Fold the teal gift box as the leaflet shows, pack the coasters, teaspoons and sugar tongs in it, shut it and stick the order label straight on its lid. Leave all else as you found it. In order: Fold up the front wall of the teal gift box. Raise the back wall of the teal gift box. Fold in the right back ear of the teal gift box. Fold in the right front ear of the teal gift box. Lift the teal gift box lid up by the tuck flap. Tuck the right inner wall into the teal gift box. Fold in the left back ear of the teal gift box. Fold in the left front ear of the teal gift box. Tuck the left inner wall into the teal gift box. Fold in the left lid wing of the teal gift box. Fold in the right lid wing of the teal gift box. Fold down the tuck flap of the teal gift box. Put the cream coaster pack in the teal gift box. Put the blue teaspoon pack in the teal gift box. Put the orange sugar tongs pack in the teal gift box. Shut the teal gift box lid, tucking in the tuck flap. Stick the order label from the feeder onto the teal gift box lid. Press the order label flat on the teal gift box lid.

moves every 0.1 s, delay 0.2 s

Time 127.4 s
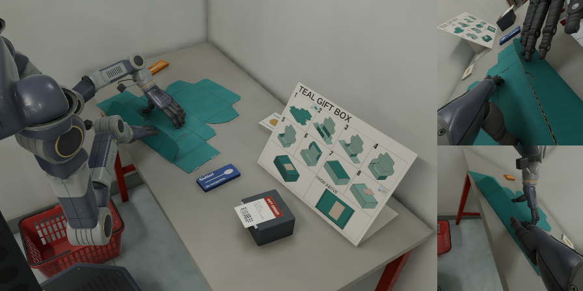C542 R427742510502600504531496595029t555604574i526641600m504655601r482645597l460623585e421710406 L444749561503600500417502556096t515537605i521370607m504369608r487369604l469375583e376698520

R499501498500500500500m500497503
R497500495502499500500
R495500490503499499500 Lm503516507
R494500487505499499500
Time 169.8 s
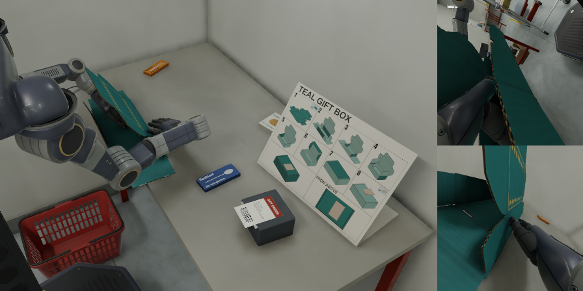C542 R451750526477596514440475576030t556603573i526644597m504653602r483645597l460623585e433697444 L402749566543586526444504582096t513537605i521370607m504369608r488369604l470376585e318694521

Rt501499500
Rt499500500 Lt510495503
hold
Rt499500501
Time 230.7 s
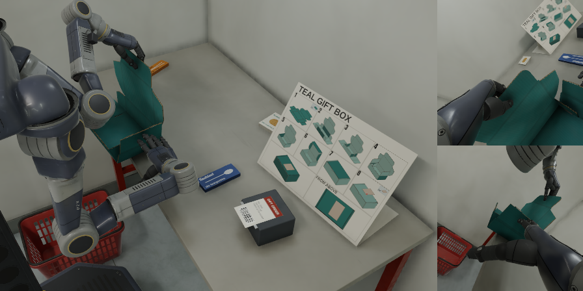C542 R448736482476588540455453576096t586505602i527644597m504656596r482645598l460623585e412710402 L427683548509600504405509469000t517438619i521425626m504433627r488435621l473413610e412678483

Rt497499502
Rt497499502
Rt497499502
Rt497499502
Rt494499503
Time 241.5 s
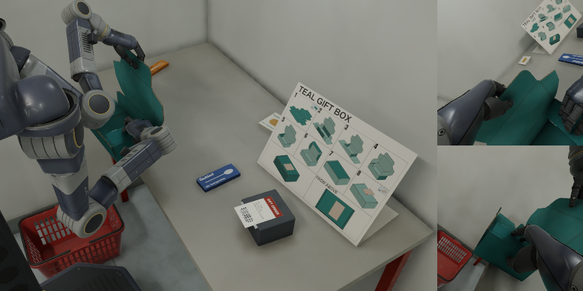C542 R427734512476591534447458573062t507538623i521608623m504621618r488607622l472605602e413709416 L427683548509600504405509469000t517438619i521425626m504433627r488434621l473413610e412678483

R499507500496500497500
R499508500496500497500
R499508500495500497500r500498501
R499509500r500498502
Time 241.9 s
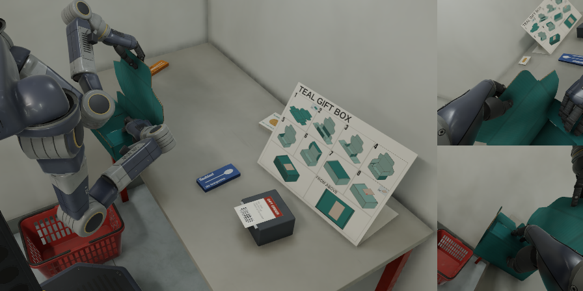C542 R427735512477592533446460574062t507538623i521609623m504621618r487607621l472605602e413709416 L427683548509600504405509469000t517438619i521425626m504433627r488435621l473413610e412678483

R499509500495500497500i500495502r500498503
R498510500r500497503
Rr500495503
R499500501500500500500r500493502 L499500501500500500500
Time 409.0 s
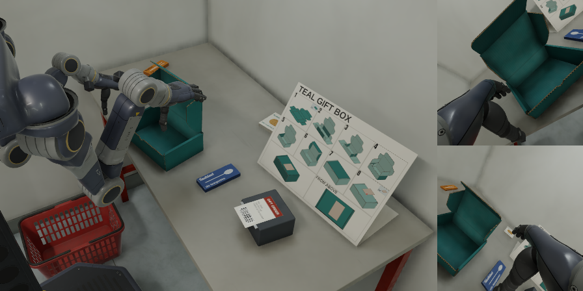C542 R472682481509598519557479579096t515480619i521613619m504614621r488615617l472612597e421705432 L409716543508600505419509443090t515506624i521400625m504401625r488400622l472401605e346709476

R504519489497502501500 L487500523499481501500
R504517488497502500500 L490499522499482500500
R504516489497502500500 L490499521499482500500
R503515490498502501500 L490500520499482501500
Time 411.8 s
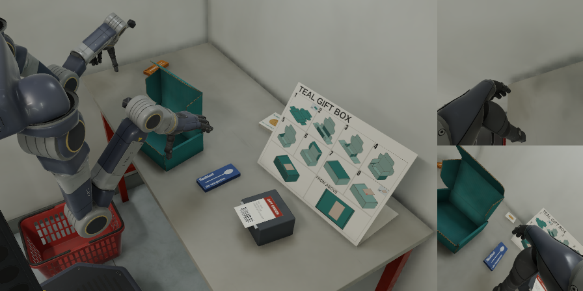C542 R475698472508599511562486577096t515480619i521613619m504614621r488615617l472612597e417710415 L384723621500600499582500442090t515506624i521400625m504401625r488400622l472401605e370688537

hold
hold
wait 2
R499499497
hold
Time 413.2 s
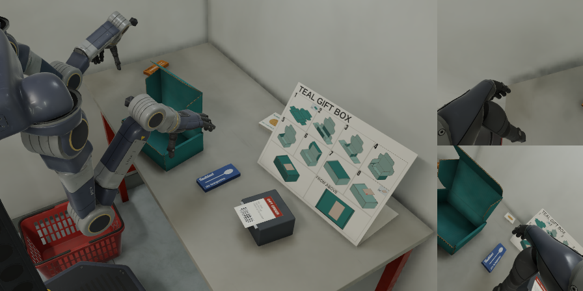C542 R482697475509599511562486577096t515480619i521613619m504614621r488615617l472612597e423710419 L391723626500600500582500443090t515506624i521400625m504401625r488400622l472401605e376687541

B550492499
B552491499
B553491500
B551491500
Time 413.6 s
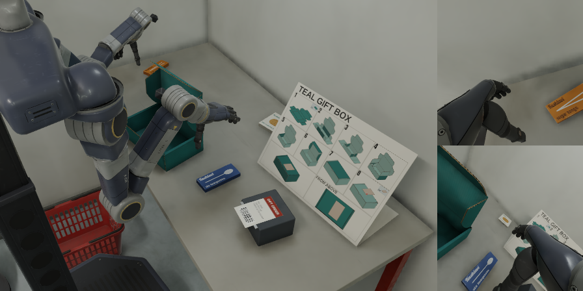C542 R503698487508599511562486577096t515480619i521613619m504614621r488615617l472612597e441710429 L412723638500600500582500442090t515506624i521400625m504401625r488400622l472401605e395687552

L499499498 B546492500
B540494500
B532495500
B522496499
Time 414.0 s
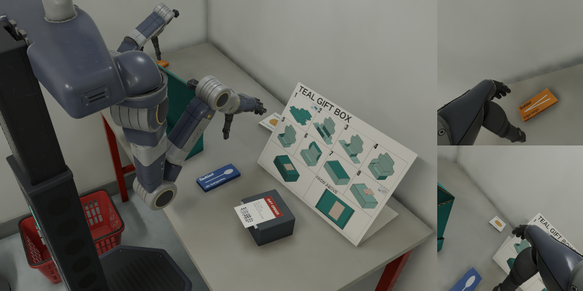C542 R518698496508599511562486577096t515480619i521613619m504614621r488615617l472612597e459710439 L427723646499600500582500443090t515506624i521400625m504401625r488400622l472401605e412688562

B511498500
hold
hold
hold
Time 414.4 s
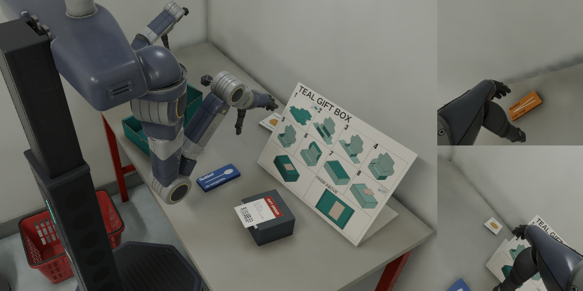C542 R523698498508599511562486577096t515480619i521613619m504614621r488615617l472612597e465710442 L432723649500600500582500443090t515506624i521400625m504401625r488400622l472401605e418688565

hold
hold
hold
hold
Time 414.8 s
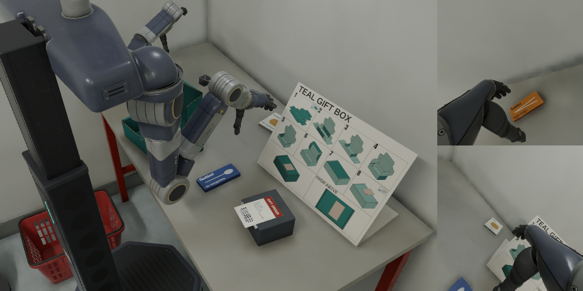C542 R523698499508599511562486577096t515480619i521613619m504614621r488615617l472612597e465710442 L432723649500600500582500443090t515506624i521400625m504401625r488400622l472401605e418688565

R499499497500500500500
R499499498
R500500499i500501500m500499501r500498501l500497502 Lt500499500i500501500m500501500l500501500
R500501500t500501500m500499500r500497502 Lt500491500i500510500m500510500r500508500l500507503
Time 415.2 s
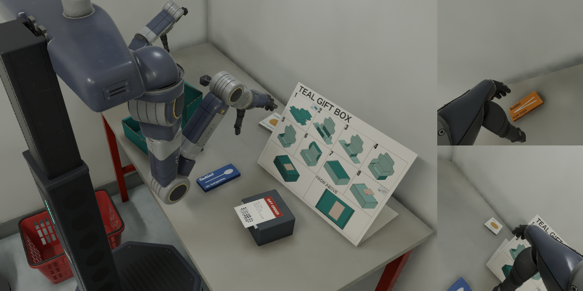C542 R523698498508599511562486577096t515480619i521613619m504614621r488615617l472612597e465710443 L432723649500600500582500443090t515506624i521400625m504401625r488400622l472401605e418688565

R500502501t500508503i500497501m500498501 Lt500488500i500512500m500512500r500511500l500508503
R501504507t500502502i500496502m500498501 L500500499t500489500i500511500m500511500r500511500l500501501
R501507513499501500500t500508503i500495502m500497501 L499501500t500497500i500505500r500504500l500505502
R501510521499502501500t500517504i500491503m500494501 L498502500i500501500m500501500r500503500l500505501
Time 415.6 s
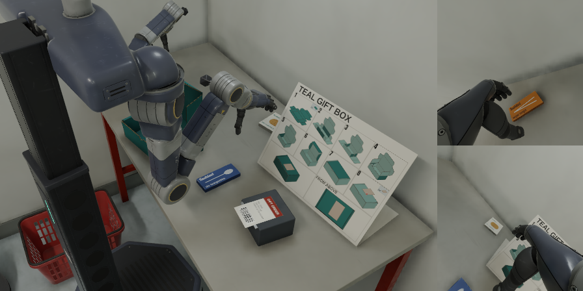C542 R524699500508599511562486577096t515485620i521612620m504612622r488612619l472609599e465710443 L432723649500600500582500443067t515495625i521412625m504412625r488411622l472407608e418688565

R502513529499502501500t500502501i500501500m500499501 L498503501t500493500i500504500m500502500
R504516533498502501500t500506502i500499501m500499501 L498504501t499497500i500501500m500501500
R506518534498502501500t500492498i500505498m500503500 L498505502t500493500i500504500m500503500
R509518534499502501500t500491497i500502500 L497507503t500502500i500499500m500500501
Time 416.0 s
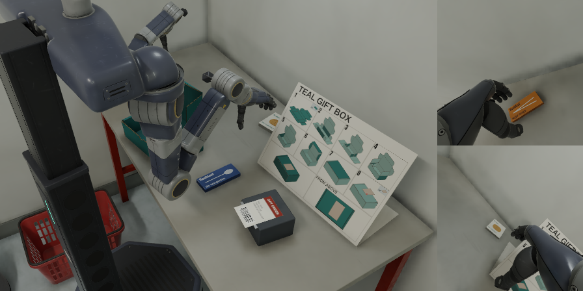C542 R525705512507599508565490575096t515492623i521609622m504609623r488612619l472609599e465709447 L432725650500600500582500443060t515490625i521416625m504415625r488413622l472413609e418687565

R512518533499502502500 L496508503m500499500
R516519532499503502500 L496509503m500499500
R520519531499503501500 L496511503
R522519530499502501500 L496511503
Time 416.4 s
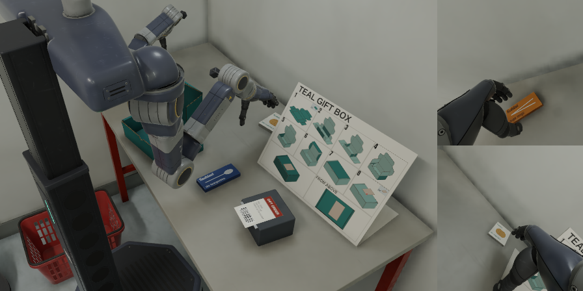C542 R531714529504600504568495573096t515483620i521611622m504611623r488612619l472609599e467706457 L430730652500600500582500442062t515492625i521415625m504415625r488413622l472412609e417687565

R524519529499502501500 L496511503
R524519529499503501500 L497510503
R524520528499503501500 L497510502
R522520526499502501500 L498511501
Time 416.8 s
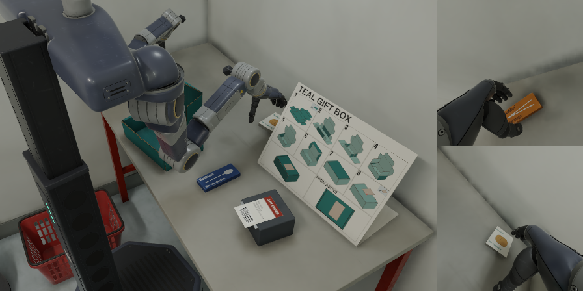C542 R539722541502600501570498571096t515483620i521611622m504611623r488612619l472609599e472701468 L429734654500600500582500443062t515492625i521415625m504415625r488413622l472412609e417686566

R520519523500502501500 L498510500
R517519518e511486517 L499509499
R513519512500501500500 L500508499
R509519507 L500507499
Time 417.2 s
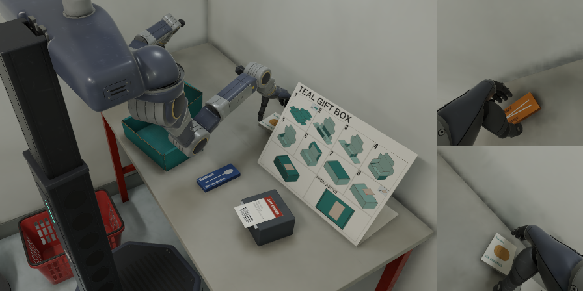C542 R548731552500600500572500570096t515483620i521611622m504611623r488612619l472609599e478695476 L428739655500600500582500443062t515492625i521415625m504415625r488413622l472412609e417686566

R506518504 L500506499
R503515502 L500505499
R501512500 L499505499
R500511499 L499504499
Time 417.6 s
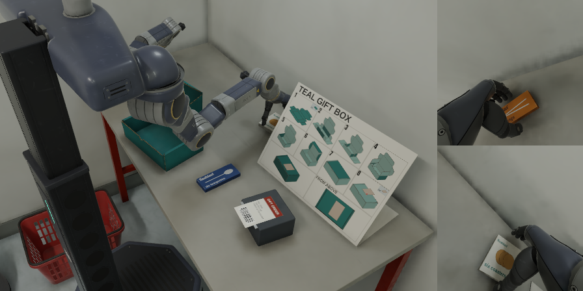C542 R551740555500600499572501569096t515483620i521611622m504611623r488612619l472609599e480693478 L428743655500600500582500443062t515492625i521415625m504415625r488413622l472412609e417686567

R500510499 L499502499
R500508499 L499501499
R500505498
R500503498 L500499498
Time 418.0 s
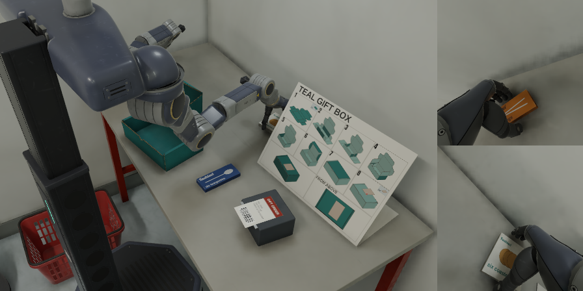C542 R551744555500600499572501569096t515483620i521611622m504611623r488612619l472609599e481693478 L428745655500600500582500443062t515492625i521415625m504415625r488413622l472412609e417685567

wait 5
L500498498
hold
hold
R500500498t500501500i500499500m500499500r500498501l500499501 Li500501500m500501500l500501500
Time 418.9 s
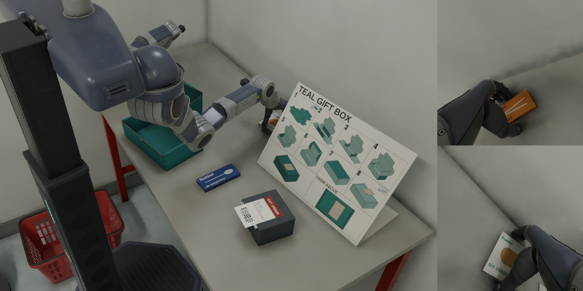C542 R551745555500600500572500569096t515483620i521611622m504611623r488612619l472609599e481693477 L428745655500600500582500443062t515492625i521415625m504415625r488413622l472412609e417685567

R499501497t500505502i500492503m500495502r500493502l500495503 Lt500496500i500505500m500505500r500504500l500506500
R499501495t500505503i500493503l500496503 Ll500506500
R499500496t500503502m500496502l500495503 Li500505500m500505500r500505500l500506500
Rt500503501i500498501m500496501r500494501 Lt500497500i500505500m500505500r500505500l500506500
Rt500505502i500498501r500494500 Lt500496500i500505500m500505500r500505500l500506500
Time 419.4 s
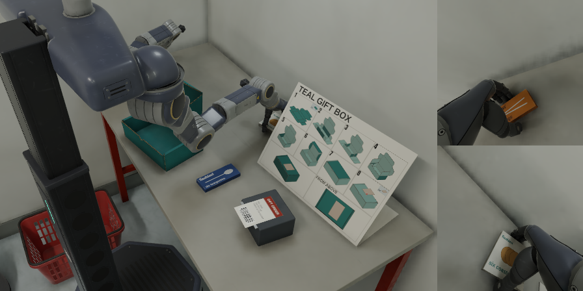C542 R551745554500600500572500569096t515486622i521605624m504607624r488606621l472605602e480694477 L428745655500600500582500443054t515489625i521419625m504419625r488417622l472418609e417685567

Rt500504501i500494500m500495500r500494500 L500499498i500505500m500505500r500505500l500506500
Rt500503501i500495500m500494500r500495500 Lt500496500i500505500m500505500r500506500l500506500
Rt500503501i500501500m500494500r500494500 Lt500495500i500505500m500505500r500506500l500506500
Rm500494501r500499500 Lt500500499i500506500m500505500r500506500l500506500
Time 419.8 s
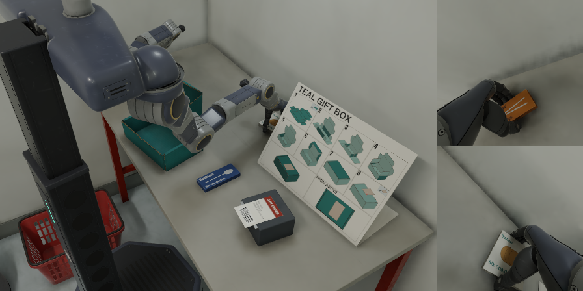C542 R551745554500600500572500569096t515490624i521600625m504603625r488599621l472602603e480694477 L428745655500600500582500443045t515485625i521425626m504425625r488423622l472426609e417685567

Rm500494501 Lt500495499i500502499m500501499r500506500l500502500
Rt500503500i500499500m500494500l500504498 Lt501485498i500506499m500502499
Rt500506501i500498500m500498500r500498501 Lt501475496i500508498m500503499r500503499
Rt500516503i500494501m500497500r500497501l500502499 Lt501474495i500511498m500505499r500505499
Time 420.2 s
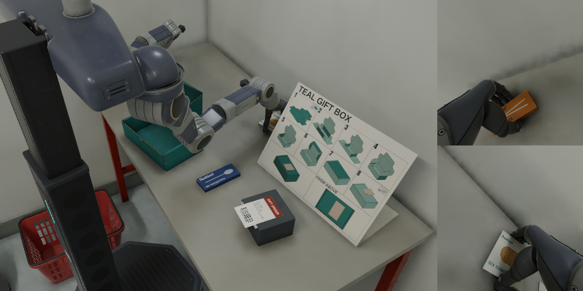C542 R551745554500600500572500569096t515490624i521602625m504599625r487599621l472603603e480694477 L428745655500600500582500443041t516485624i521428625m504428625r488429622l472431609e417685567

Rt500525504i500490503m500494501r500496501l500499501 Lt500475494i500514497m500507498r500505498l500501500
Rt499526504i500489503m500492501 Lm500508498
Rt499525502i500488502m500490500
Ri500486502 Lr501504499
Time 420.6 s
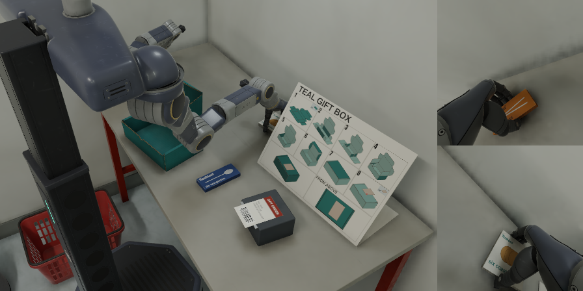C542 R551745554500600500572500569091t516494625i521601626m504599625r487599622l472605602e480694477 L428745655500600500582500443039t516482625i521428626m504428625r487429622l472431609e417685567

R500499498i500487502 L500497499
R500497498 L500496498
R500493499 L500492498
R500488499 L499488498
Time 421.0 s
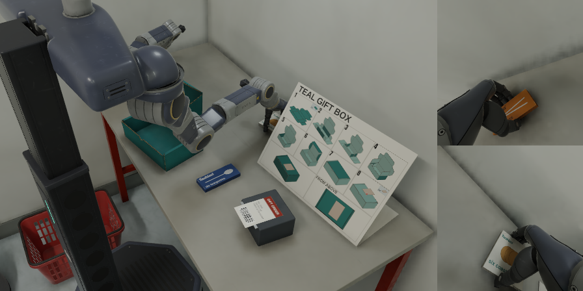C542 R551745554500600499572501569090t516494624i521599626m504598625r487598622l472604602e480694477 L428744655500600500582500443039t516483624i521428626m504428625r488429622l472432609e417686567

R500484499 L499484499
R500482499 L499482498
R500483499 L500484499
R500486499 L500488499
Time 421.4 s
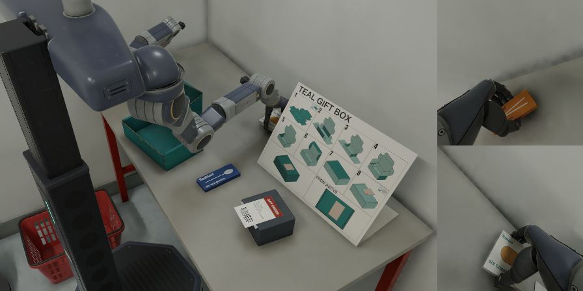C542 R551739554500600500572500569090t516494624i521599626m504598625r487598622l472604602e480694477 L428738655500600500582500442039t516483624i521428626m504428625r488429622l472432609e417686567

R500491499 L500491499
R500495499t498524502i500489502 L500494498
R499498498 L500497498
hold
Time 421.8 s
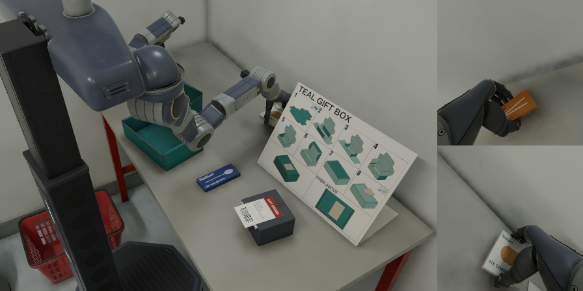C542 R551735554500600500572500569090t516494624i521599626m504598625r487598622l472604602e480693478 L428735655500600500582500443039t516483624i521428626m504428625r488429622l472432609e417686567

Lt499475494r500504499
hold
hold
R499497498
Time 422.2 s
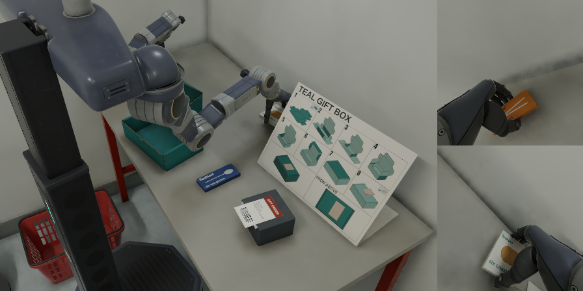C542 R551735554500600500572500569090t515494624i521599626m504598625r487598622l472604602e480693478 L428735655500600500582500443039t516483624i521428626m504428625r488429622l472432609e417686567

R498495497 L500497498
R496491495 L500496498
R493485492 L500495497
R490480489 L500493496
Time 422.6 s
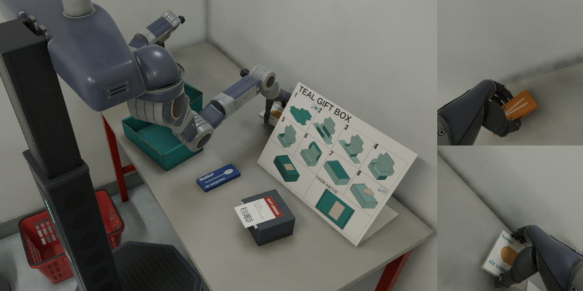C542 R550734553500600500572500569090t515494624i521599626m504598625r487598622l472604602e479694477 L428734655500600500582500443039t516483624i521428626m504428625r488429622l472432609e417686567

R487477486 L500491496
R486477483 L501489496
R484479479 L502487496
R481481475 L502485495
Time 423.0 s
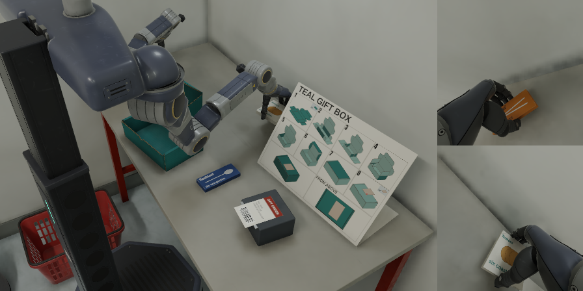C542 R546725549500600500572500569090t515494624i521599626m504598625r487598622l472604602e476697474 L429732654500600500582500443039t516483624i521428626m504428625r488429622l472432609e417686566

R478482473 L502483495
R478481470 L502483494
R477481469e489509487 L502484495
R478483468 L502486495
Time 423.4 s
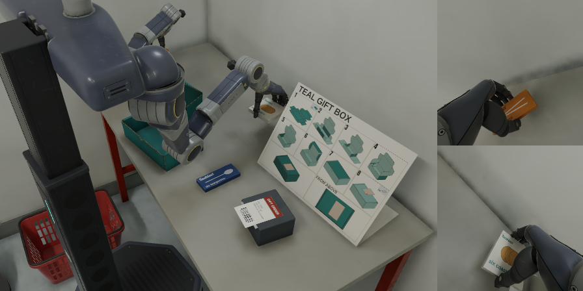C542 R537717538500600500572500569090t515494624i521599626m504598625r487598622l472604602e471702467 L430725653500600500582500442039t516483624i521428626m504428625r488429622l472432609e417686566

R479484467 L501486495t498475494i499514497m501507498
R479486465499499501500 L501488496
R480488464 L501491497
R483490468500499501500 L501493497
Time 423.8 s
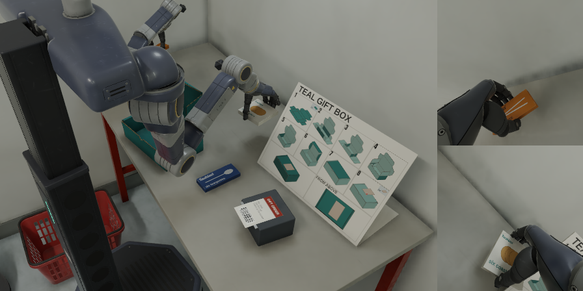C542 R528709525500600500572500569090t515494624i521599626m504598625r487598622l472604602e467706459 L430720651500600500582500443039t515483624i521428626m504428625r488429622l472432609e418686566

R486492475500498501500 L500494498
R491495483 L500496499
R496497490 L500497499
hold
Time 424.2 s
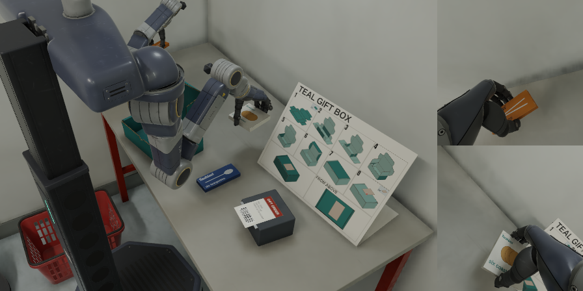C542 R520705512500600500570500571090t515494624i521599626m504598625r487598622l472604602e466708452 L431717651500600500582500443039t515483624i521428626m505428625r488428622l472432609e418686567

hold
hold
Lt500475494 B497500500
B490502500
